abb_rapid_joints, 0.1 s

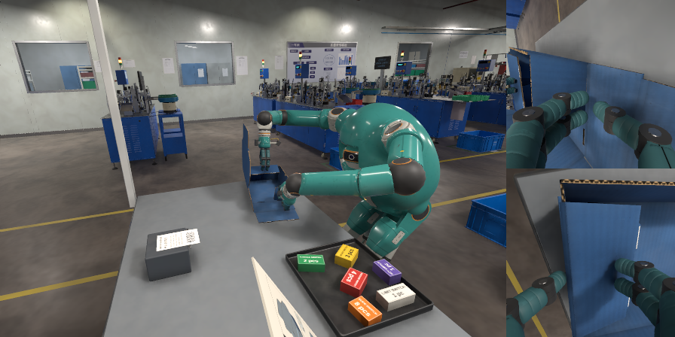R joints 96 67 -56 110 91 -86 -25, 509 -150 884, 8 18 -98, 0 98 18, 50, tips 0 -34 145, 12 33 147, -12 33 147. L joints 82 78 -66 104 136 -47 -73, 486 125 833, -4 -80 -60, 3 60 -80, 4, tips 0 11 146, 12 -10 147, -12 -10 147. Torso joints 381. Base. Camera 752 1057 1304, -15 -93 -33, -99 17 -3
T_ROB_R: MoveAbsJ [96.2,67.1,-56.0,109.5,91.4,-86.2,-25.4], vmax, fine, tool0;
T_ROB_R: g_MoveTo 50.1;
T_ROB_R: Set_thumb [0.0,-34.1,145.1];
T_ROB_R: Set_index [11.5,33.3,146.6];
T_ROB_R: Set_middle [-11.5,33.0,146.8];
T_ROB_L: MoveAbsJ [81.6,78.2,-66.4,104.0,135.7,-47.4,-73.4], vmax, fine, tool0;
T_ROB_L: g_MoveTo 4.1;
T_ROB_L: Set_thumb [0.0,11.1,145.7];
T_ROB_L: Set_index [11.5,-10.0,146.7];
T_ROB_L: Set_middle [-11.5,-10.1,146.8];
Set_torso [380.6];
Set_base [0.0,0.0,0.0];

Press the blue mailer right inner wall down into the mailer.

T_ROB_R: MoveAbsJ [96.2,67.1,-56.1,109.5,91.3,-86.2,-25.3], vmax, fine, tool0;
T_ROB_R: g_MoveTo 49.4;
T_ROB_R: Set_thumb [0.0,-32.9,145.5];
T_ROB_R: Set_index [11.5,33.3,146.9];
T_ROB_R: Set_middle [-11.5,32.8,146.8];
T_ROB_L: MoveAbsJ [81.6,76.7,-65.0,98.4,137.0,-51.5,-76.0], vmax, fine, tool0;
T_ROB_L: g_MoveTo 4.6;
T_ROB_L: Set_thumb [0.0,10.7,145.1];
T_ROB_L: Set_index [11.5,-10.4,146.8];
T_ROB_L: Set_middle [-11.5,-10.0,146.8];
Set_base [0.1,0.1,0.0];
